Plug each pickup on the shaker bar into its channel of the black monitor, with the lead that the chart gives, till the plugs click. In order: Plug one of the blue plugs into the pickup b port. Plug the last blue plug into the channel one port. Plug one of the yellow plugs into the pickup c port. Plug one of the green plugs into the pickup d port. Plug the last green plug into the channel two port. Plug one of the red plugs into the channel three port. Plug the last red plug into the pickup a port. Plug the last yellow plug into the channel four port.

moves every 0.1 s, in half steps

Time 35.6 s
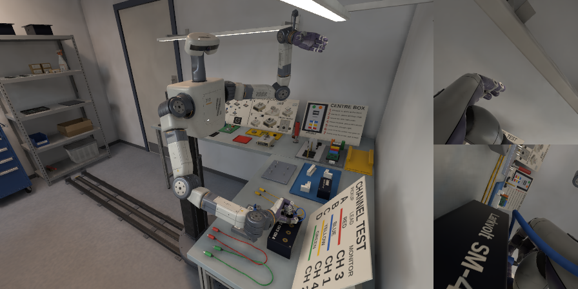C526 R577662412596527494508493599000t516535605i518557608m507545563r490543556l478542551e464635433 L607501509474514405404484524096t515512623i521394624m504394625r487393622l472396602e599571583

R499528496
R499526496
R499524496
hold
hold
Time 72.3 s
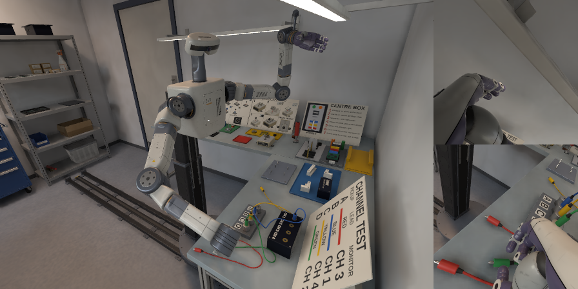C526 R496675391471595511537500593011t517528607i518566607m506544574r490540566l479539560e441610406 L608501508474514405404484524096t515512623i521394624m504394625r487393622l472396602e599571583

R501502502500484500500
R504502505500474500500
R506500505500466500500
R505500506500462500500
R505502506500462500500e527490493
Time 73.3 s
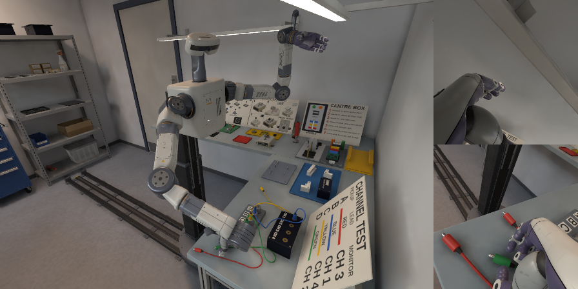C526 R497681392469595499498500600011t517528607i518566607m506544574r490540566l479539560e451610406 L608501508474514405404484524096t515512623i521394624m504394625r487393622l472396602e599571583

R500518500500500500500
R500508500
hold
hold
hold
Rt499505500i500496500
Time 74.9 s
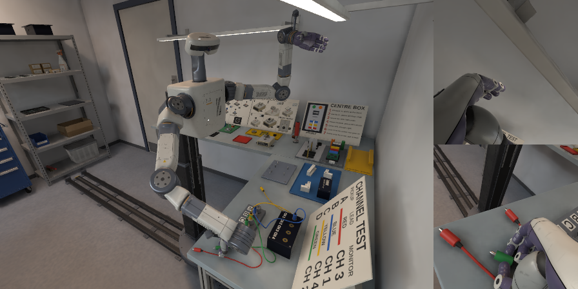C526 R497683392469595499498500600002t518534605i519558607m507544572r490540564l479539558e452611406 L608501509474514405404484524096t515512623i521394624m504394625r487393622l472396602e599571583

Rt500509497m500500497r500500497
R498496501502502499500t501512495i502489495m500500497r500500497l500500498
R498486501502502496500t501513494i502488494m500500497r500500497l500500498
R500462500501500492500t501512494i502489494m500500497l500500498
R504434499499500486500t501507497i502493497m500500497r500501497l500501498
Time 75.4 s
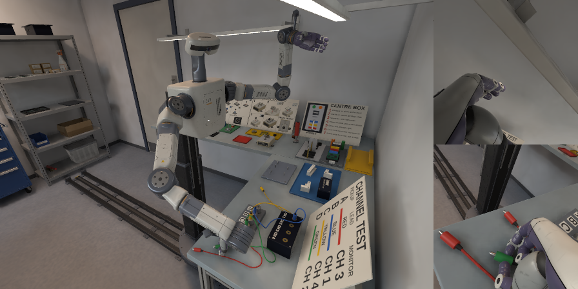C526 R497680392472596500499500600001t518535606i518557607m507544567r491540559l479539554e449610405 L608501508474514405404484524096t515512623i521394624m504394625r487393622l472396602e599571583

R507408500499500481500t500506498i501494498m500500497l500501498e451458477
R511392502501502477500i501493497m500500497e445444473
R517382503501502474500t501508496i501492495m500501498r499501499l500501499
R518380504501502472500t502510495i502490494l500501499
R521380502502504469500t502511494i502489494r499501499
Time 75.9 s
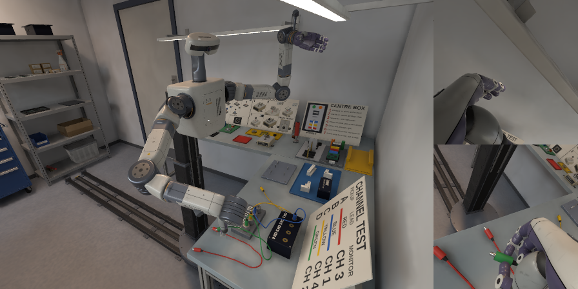C526 R500657393488599499499501600002t517534606i518558608m507544563r490541557l478541552e436598400 L608501508474514405404484524096t515512623i521394624m504394625r487393622l472396602e599571583

R522382503502504469500t502512493i503488493r500502499l500501499
R529386506502502469500t502514493i503487493
R540390508502502466500
R554400510503504460500
R568410512502504456500
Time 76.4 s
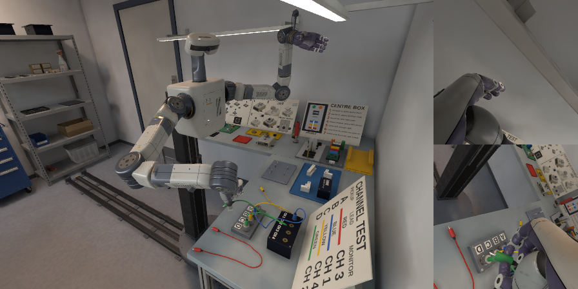C526 R509629394516599500502500600001t518535606i518557608m507545563r490543556l478542551e431590398 L608501508474514405404484524096t515512623i521394624m504394625r487393622l472396602e599571583

R581426515501504454500
R595444517502504452500
R604464520502504452500
R610482521502504452500
R610500521502504452500
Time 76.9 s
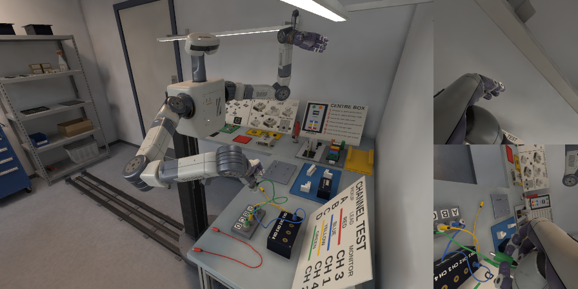C526 R535613398556583499505498600001t518535606i518557608m507545563r490543556l478542551e438595398 L608501508474514405404484524096t515512623i521394624m504394625r487393622l472396602e599571583

R610516521500504450500
R607538520500504450500
R597564518500504450500
R579590513501504454500
R559608509500504460500e522586561
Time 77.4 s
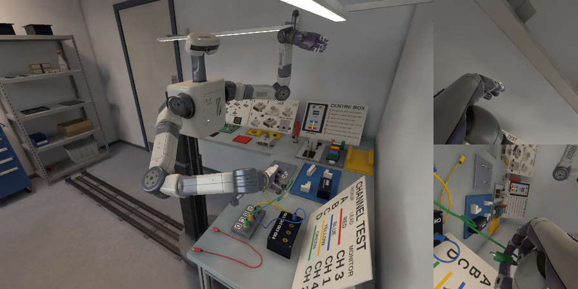C526 R559620402583556497507495600001t518535606i518557608m507545563r490543556l478542551e447611406 L608501508474514405404484524096t515512623i521394624m504394625r487393622l472396602e599571583

R541618505499504468500e519580563
R528624504500504473500
R520620503501504477500
R517608503500504480500t501512494i502489493
R514588502498502484500t501513493i502488492
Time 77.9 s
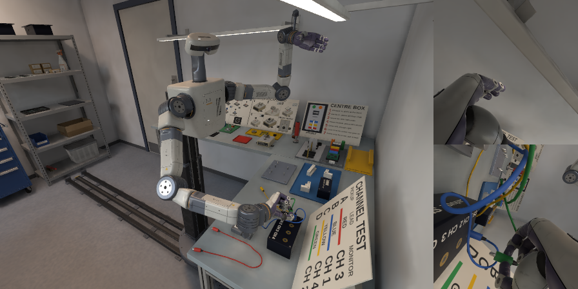C526 R569647403594534495508493599001t518535606i518557608m507545563r490543556l478542551e453627420 L608501508474514405404484524096t515512623i521394624m504394625r487393622l472396602e599571583

R508560501499502488500i503487492
R504532499t502512494i501489493
R501512502t503508496i497493496m500501499
Rt503506498i500495498
Rt502506497
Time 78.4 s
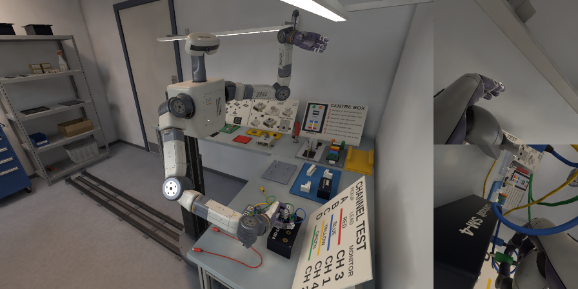C526 R570658403596528494508493599002t518534606i519557607m507546562r490543556l478542551e457630423 L608501508474514405404484524096t515512623i521394624m504394625r487393622l472396602e599571583

R500500500
hold
hold
R499504498498500501500
R499506496495498504500
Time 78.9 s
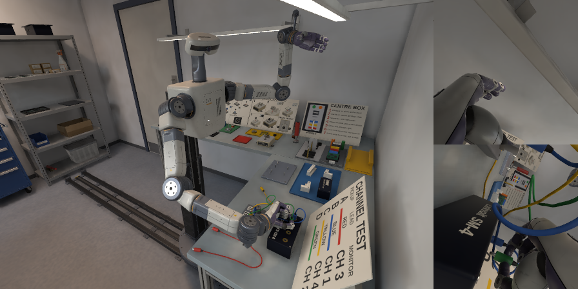C526 R570658403596528494508493599003t518534606i518557608m507546562r490543556l478542551e457630423 L608501508474514405404484524096t515512623i521394624m504394625r487393622l472396602e599571583

R500508497
R502506499
R501506502
R501502502
R502500503
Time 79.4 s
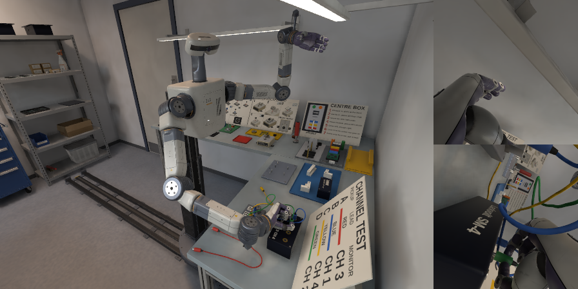C526 R571660403595529494508495600003t518534606i518557608m507546562r490543556l478542551e457629423 L608501508474514405404484524096t515512623i521394624m504394625r487393622l472396602e599571583

R505500506
hold
R505500504
R501502502
R501506502
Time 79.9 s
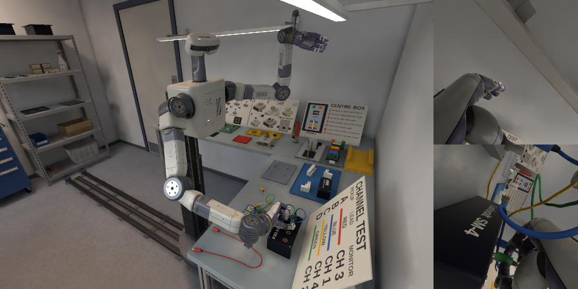C526 R571660404595529494508495600003t518534606i518557608m507546562r490543556l478542551e458629423 L608501508474514405404484524096t515512623i521394624m504394625r487393622l472396602e599571583

R500510500
R500510500
Rt501507497i501493497
Rt501509496i501492496m500499501
R500506500t502510495i502491495
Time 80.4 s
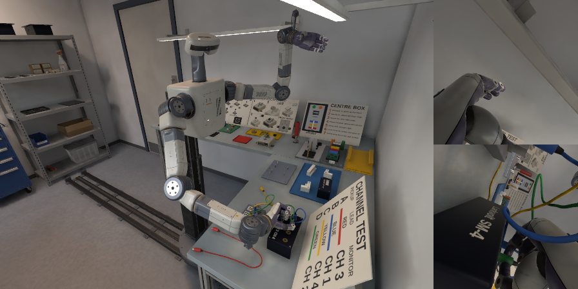C526 R571661404596529494508495600002t517534606i518558608m507545562r490543556l478542551e458630424 L608501509474514405404484524096t515512623i521394624m504394625r487393622l472396602e599571583

Rt502511494i502490494
Rt502512493i502488493
R499508498t503518489i504483489
R499514498t503520488i504482488
R500518497t504520488i504481488
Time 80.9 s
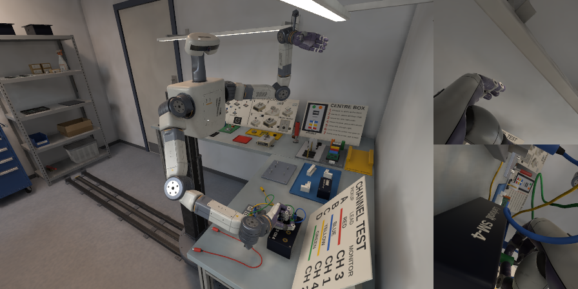C526 R571661404596529494508495600001t516535605i519557607m507545563r490543556l478542551e459630424 L608501509474514405404484524096t515512623i521394624m504394625r487393622l472396602e599571583

R500524497
R500526497
R499528496
R499526496
R499524496
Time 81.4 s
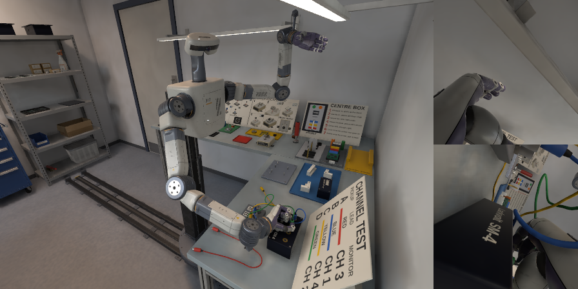C526 R572663404596528494507495600000t516536605i519558607m507545563r490543556l478542551e460630424 L607501509474514405404484524096t515512623i521394624m504394625r487393622l472396602e599571583

hold
R500524497
hold
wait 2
R499508498
R499494498
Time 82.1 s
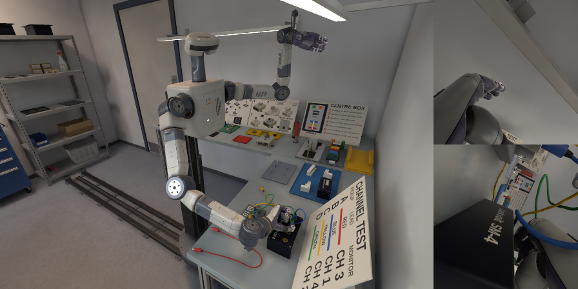C526 R572663404596529494508495600000t515536605i519557607m507545563r490543556l478542551e460630424 L607501509474514405404484524096t515512623i521394624m504394625r487393622l472396602e599571583

R500492500
hold
Rt503517491i503483490m500501499
Rt502513494i502487493r500501499
Rt503515492i503485491
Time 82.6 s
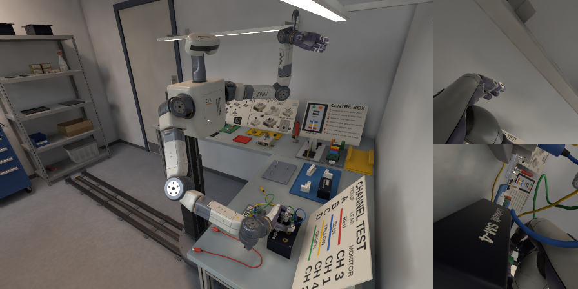C526 R571662404595529494508495600001t517535606i520557608m507546562r490543556l478542551e459630424 L608501508474514405404484524096t515512623i521394624m504394625r487393622l472396602e599571583

R500498497t502513493i501487492m500499501r500500501
R500500497t501506497i500494496m500499505l500499501
Rt500497500i499504499m500499508r500496506l501497505
R497502500t500493502i497508500m500499510r500497509l501497508
Rt500492502i498508500
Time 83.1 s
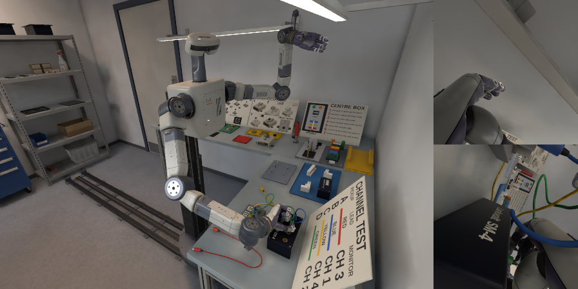C526 R572662404596529494508495600005t517532606i519561607m507544570r490540561l479539555e459630424 L608501508474514405404484524096t515512623i521394624m504394625r487393622l472396602e599571583

R493502500t500495500i498506500
R486500501i499501500r500500502l500500502
R472496503t500500499
R458484504501500512500t500501500
R447468502503500528500
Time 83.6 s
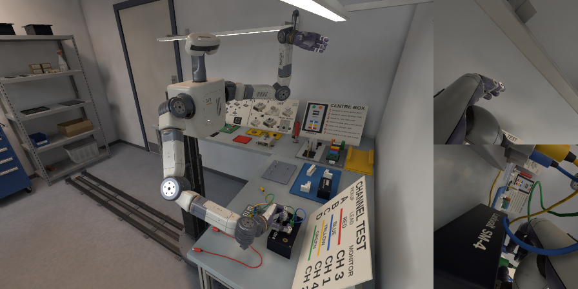C526 R568662404595530494508495600012t517528606i517566608m507544574r490540566l479539560e453630423 L608501508474514405404484524096t515512623i521394624m504394625r487393622l472396602e599571583

R434462499505502541500e432462458
R422468495507502550500
R407478489508502554500
R397486482506502555500
R386494477506502552500
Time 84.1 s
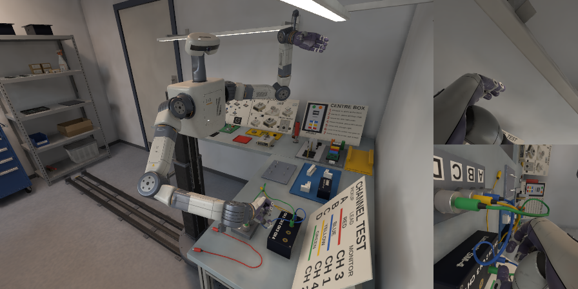C526 R546656403574567495512494599011t517529606i517566608m507544574r490540566l479539560e436617412 L608501508474514405404484524096t515512623i521394624m504394625r487393622l472396602e599571583

R383500477507502550500
R381504476507502550500
R382506475507502550500
R384508474506502548500
R385512475506502548500
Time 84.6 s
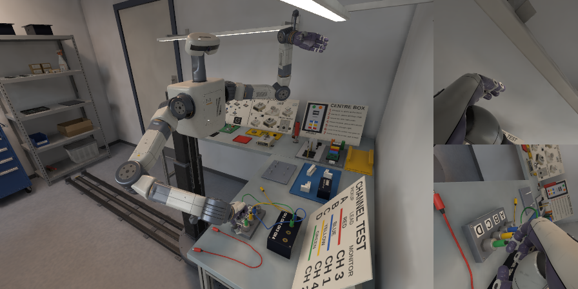C526 R515657397541591498517495598011t517529606i517566608m507544574r490540566l479539560e423602406 L608501508474514405404484524096t515512623i521394624m504394625r487393622l472396602e599571583

R385516475507502550500
R388520476506502552500
R393530477506502552500
R405542478506502552500
R421552481506502552500
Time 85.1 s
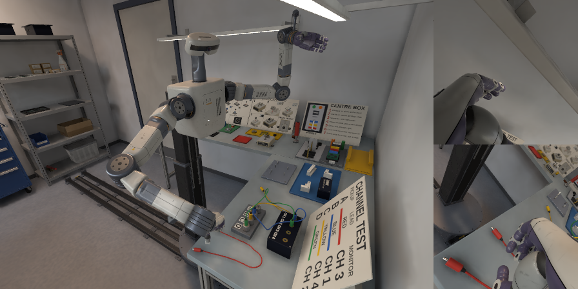C526 R486664392499600503521497598011t517529606i517566608m507544574r490540566l479539560e419595404 L608501508474514405404484524096t515512623i521394624m504394625r487393622l472396602e599571583

R443560487506502548500
R465554493504500539500
R480540497502500526500
R490522497501500514500
hold
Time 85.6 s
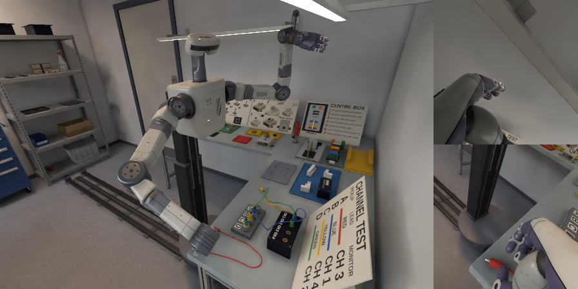C526 R476675390471595507523499597011t517529606i517566608m507544574r490540566l479539560e427601404 L608501508474514405404484524096t515512623i521394624m504394625r487393622l472396602e599571583

hold
hold
hold
R500508500498500501500
R500514500
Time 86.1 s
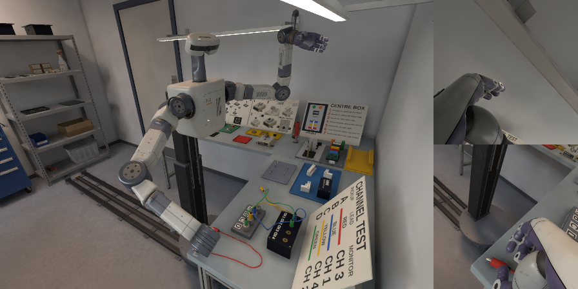C526 R476675390470595507523500597011t517529606i517566608m507544574r490540566l479539560e427602404 L608501508474514405404484524096t515512623i521394624m504394625r487393622l472396602e599571583

R500522503
R501526502500502500500
R500528500
R500526500
R500522500
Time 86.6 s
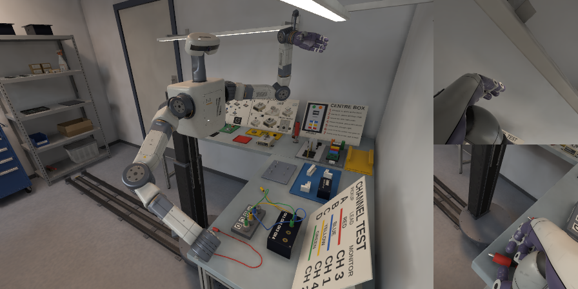C526 R476681390470595507524500597011t517529606i517566608m507544574r490540566l479539560e429604405 L608501508474514405404484524096t515512623i521394624m504394625r487393622l472396602e599571583

R500514500
R500506500
hold
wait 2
Rt500504500i501495500
R500506500
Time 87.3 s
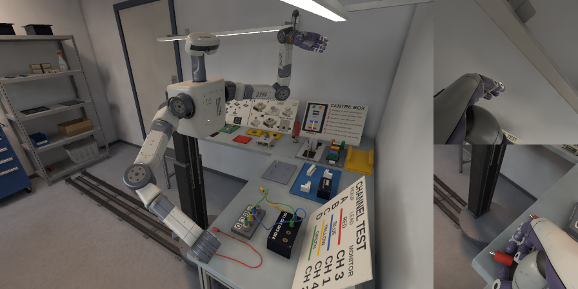C526 R476683390470595507523500597010t518529606i518565608m507544574r490540566l479539560e430605405 L608501509474514405404484524096t515512623i521394624m504394625r487393622l472396602e599571583

hold
Rt499502501i500496501
Rt499502501i500496501
R498504501t499498501i500496501
Rt500500499i500499499
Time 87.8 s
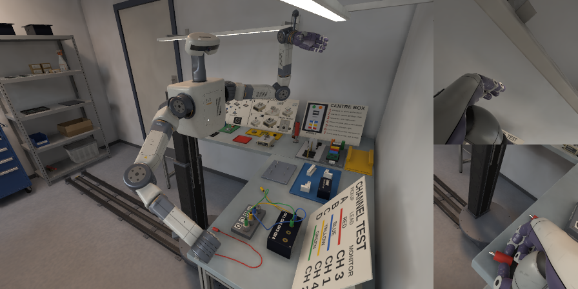C526 R476683390470595507523500597004t518532606i518558608m507544574r490540566l479539560e430605405 L608501509474514405404484524096t515512623i521394624m504394625r487393622l472396602e599571583

Rt500504497i501496497m500500498r500500498l500501498
Rt501508496i501494496m500500497r500500497l501500497
R499504498m500500497r500500497l501501497
Rt500508497i501492497m500500497r500500497l501501497
R499500498t501509496i502490496m500500497r500500497
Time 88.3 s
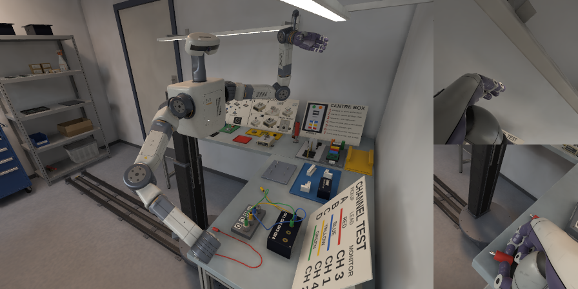C526 R476683390470595507523500597001t518534605i519558606m507544570r490540563l479540556e430605405 L608501509474514405404484524096t515512623i521394624m504394625r487393622l472396602e599571583

R500492500502500499500t501511495i502488495m500500497r500500497l500500498
R500478500501500494500t501512495i502488494m500500497r500500497l500500498
R504450499499500488500t501509496i502491495m500500497l500500498
R510426500497500480500t500505498i501494497m500500497r500501497l500501498
R520408503496498468500t500506498m500500497l500501498
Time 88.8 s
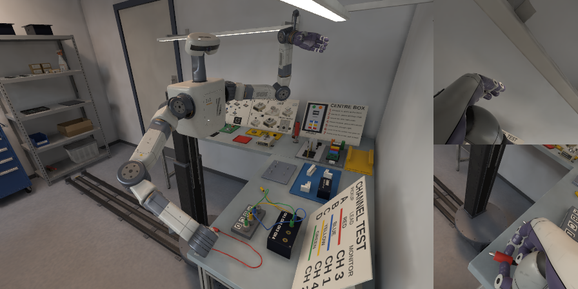C526 R477677390475597507523499597001t518534606i519557607m507544566r490540559l479540553e424600404 L608501508474514405404484524096t515512623i521394624m504394625r487393622l472396602e599571583

R530398503496498461500t501508497i502492496m500501498
R540398503495498456500t501509496i502490495m500501498r499501499l500501499
R550402503496498454500t501511494i502489494l500501499
R564416505496498451500t502512494i502488493r500501499
R578430507497498452500t502513493i502487492r500502499
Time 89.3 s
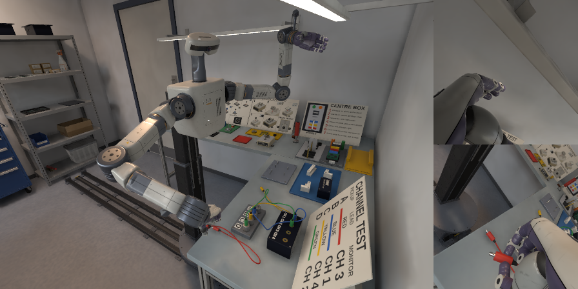C526 R487653391510600501521497598002t517534606i518557608m507545563r490542557l478542551e413586403 L608501508474514405404484524096t515512623i521394624m504394625r487393622l472396602e599571583

R592448510497498455500
R600460508495498456500
R605472507496500458500t502511494i499489493
R605482507498500460500t502510495i498491494
R609488509496498461500t502509496i498492495
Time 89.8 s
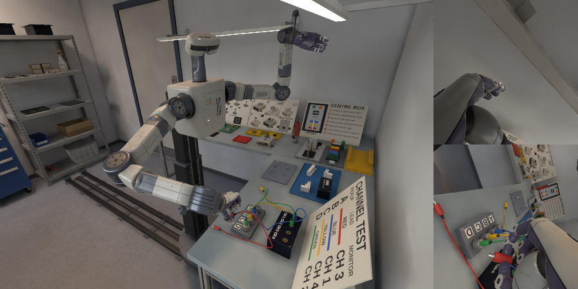C526 R515641393548588498517493598001t517534606i521557608m507545562r490543556l478542551e419593403 L608501508474514405404484524096t515512623i521394624m504394625r487393622l472396602e599571583

R609494509494498462500t502510495i500491495
R612498510494500462500t502509496i502492496
R609504509497500462500t501507497i501493497
R607512510496498461500t501508496i501492495
R607520510495498456500t501510495i501490494
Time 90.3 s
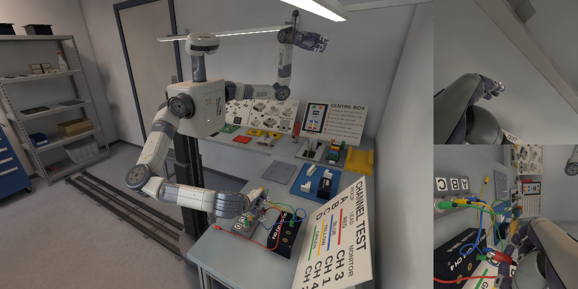C526 R543640394574568496513492599002t518534606i519557608m507545562r490543556l478542551e435608406 L608501508474514405404484524096t515512623i521394624m504394625r487393622l472396602e599571583

R600536508494500455500t501511494i502489493
R594554506494500452500t501513494i502488493
R571570502494498455500t502513493
R548576502496498461500
R527562500496500471500i498487492
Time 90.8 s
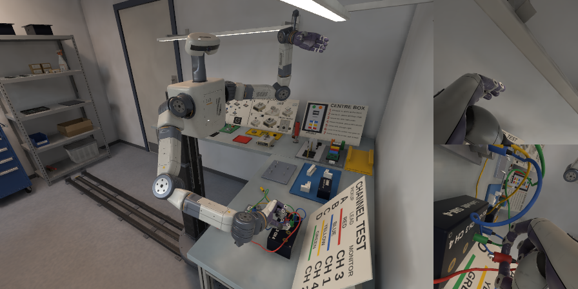C526 R564652395593536495508492599001t518534606i524557608m507545562r490543556l478542551e452623416 L608501508474514405404484524096t515512623i521394624m504394625r487393622l472396602e599571583

R515542504497500482500
R506520501498502491500
Rt502509495i498491494
R500502500t502505498i497494497
hold
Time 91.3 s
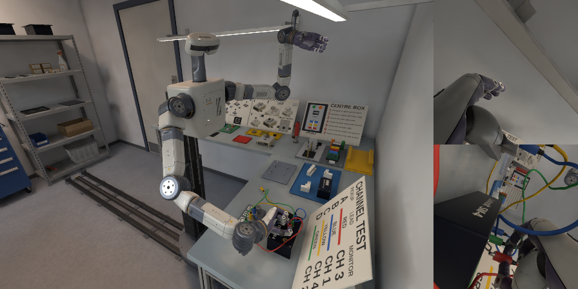C526 R566657395596528494508492599002t519534606i519557608m507545562r490543556l478542551e456626419 L608501508474514405404484524096t515512623i521394624m504394625r487393622l472396602e599571583

Ri500494497
hold
hold
R500502500490500500500
R500504503480498500500
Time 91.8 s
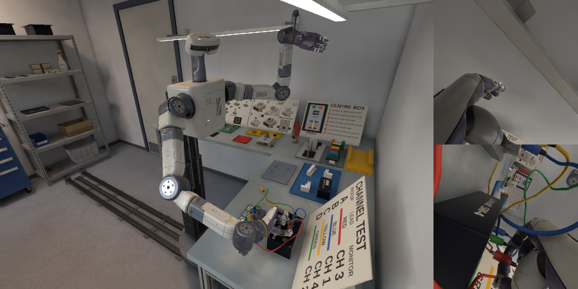C526 R566658395596528493508494599002t519534606i518557608m507545562r490543556l478542551e455626419 L608501508474514405404484524096t515512623i521394624m504394625r487393622l472396602e599571583

R500506503483498500500
R498506501491500502500
R499508498
R500510500
R500512500
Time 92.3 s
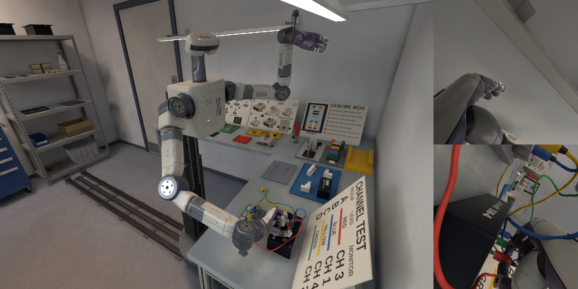C526 R566660396596528492508503600002t519534606i518557608m507545562r490543556l478542551e454626419 L608501508474514405404484524096t515512623i521394624m504394625r487393622l472396602e599571583

R500510500
R500508500
Rt501507497i502493496
Rt501509496i502491495
Rt501510495i502490494
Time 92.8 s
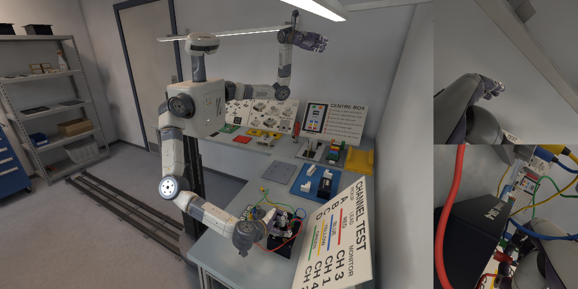C526 R566660396596528492508503600002t519534606i519557608m507545562r490543556l478542551e455626419 L608501509474514405404484524096t515512623i521394624m504394625r487393622l472396602e599571583

Rt501511494i502489493
R500508500t502517490i503484489m500500501
R499514498t503520489i504481487
R499520496t503520489
R499524496
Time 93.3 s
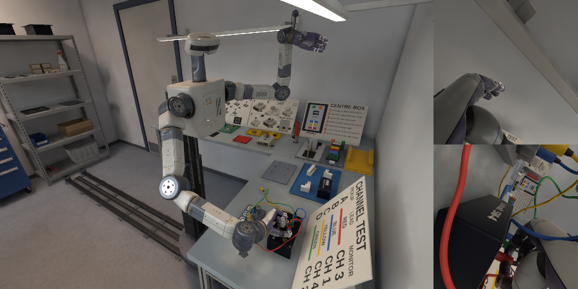C526 R566661396596527492508503600001t518535605i518557607m507545563r490543556l478542551e455626420 L608501509474514405404484524096t515512623i521394624m504394625r487393622l472396602e599571583

R500524497m500500499
R499528496
R499528496
R499524496
R499524496
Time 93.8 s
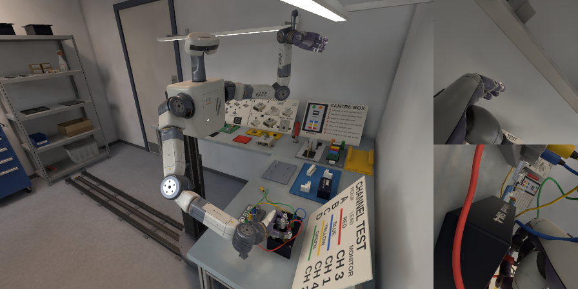C526 R566663396596527492508502600000t517536605i518557607m507545562r490543556l478542551e457627420 L607501509474514405404484524096t515512623i521394624m504394625r487393622l472396602e599571583

Rt503519488i504480487
hold
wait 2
R499508498
R499496498
R502494499e495504504
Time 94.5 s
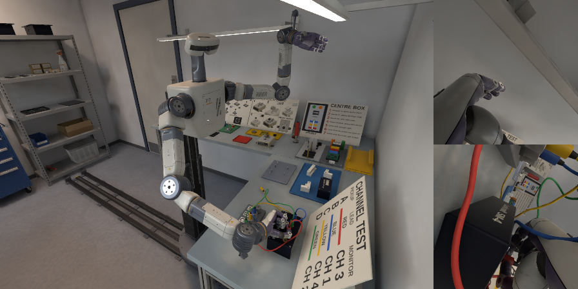C526 R566663396596528492508502600000t517536605i519557608m507545562r490543556l478542551e456627420 L608501509474514405404484524096t515512623i521394624m504394625r487393622l472396602e599571583

hold
hold
hold
hold
Rt501510495i502489494
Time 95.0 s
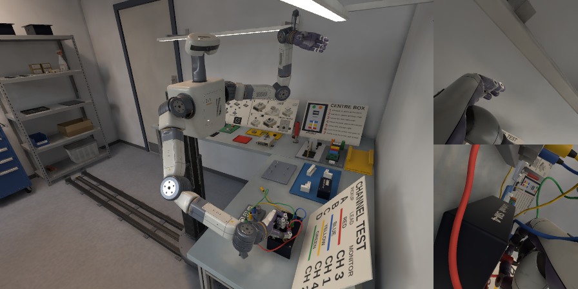C526 R566662396596528492508502600000t518536605i519557608m507545562r490543556l478542551e456627420 L608501508474514405404484524096t515512623i521394624m504394625r487393622l472396602e599571583

R499500498t499500500i500499500
Rt500498500i500502500
R497502500t499496500i498503499
R497502500t499493500i498507499m500499503r500499502l500499501
R492500499t500493501i498507499m500499507r500497504l501498505
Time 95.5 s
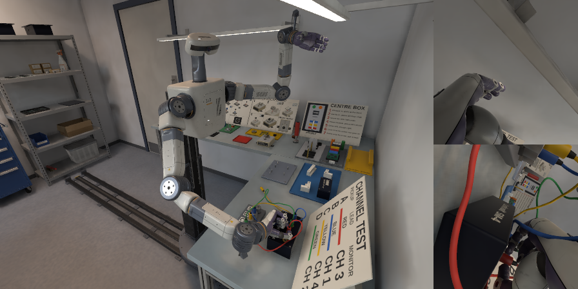C526 R566662395596528491508503600007t517531606i519562608m507544563r490543556l478542551e455627420 L608501508474514405404484524096t515512623i521394624m504394625r487393622l472396602e599571583

R478496501t500497501i499504500m500498507r500499505l500499503
R460490502500500503500m499500506r500499503l501499505
R430478497502500509500t500501500m499500505r500500502l500499504
R406464487503502515500r500500502
R388456483505504521500r500500502l500499502
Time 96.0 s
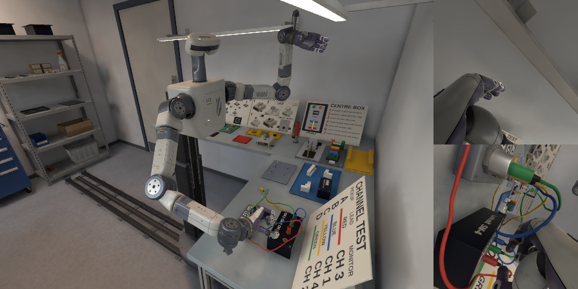C526 R550657394593535491509502600012t517528606i518566608m506543573r490541562l478539558e441625418 L608501508474514405404484524096t515512623i521394624m504394625r487393622l472396602e599571583

R383454489507506527500m500500501r500500502
R382458505509508533500r500500502l501500501
R385466525510508537500r500500502
R388476548511508542500r500500502e392402485
R396482562512508543500e408392486
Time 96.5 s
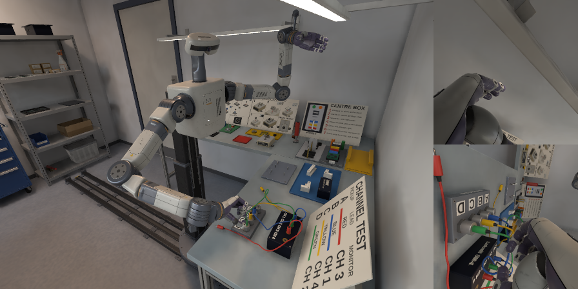C526 R521650400578562488517498599011t517528606i518566608m506543574r490541565l479539559e412606413 L608501508474514405404484524096t515512623i521394624m504394625r487393622l472396602e599571583

R405492567513510548500r500499501
R419500562514510552500
R438510548515512554500
R452516533515512554500
R467522519515512554500
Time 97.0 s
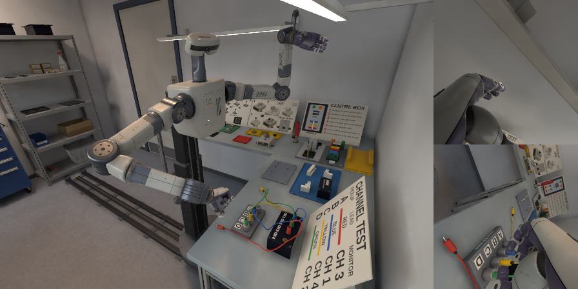C526 R504652412547588491527496596011t517528606i518566608m506543574r490540566l479539559e404582408 L608501509474514405404484524096t515512623i521394624m504394625r487393622l472396602e599571583

R477530512515512554500
R486546508515512554500
R492560509514512552500
R498578511513510548500
R504584512510508540500
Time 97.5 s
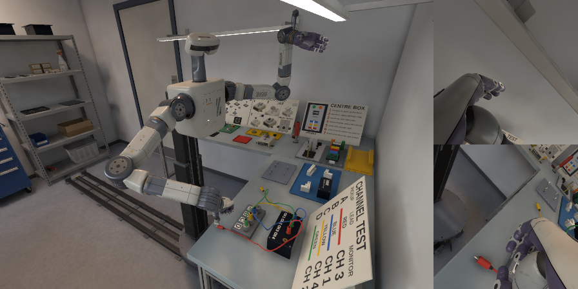C526 R499667415501600501538498592011t517528606i518566608m506543574r490540566l479539559e415598407 L608501508474514405404484524096t515512623i521394624m504394625r487393622l472396602e599571583

R507570510506506528500
R505546506502504516500
R501522502500502507500
R498508501
hold
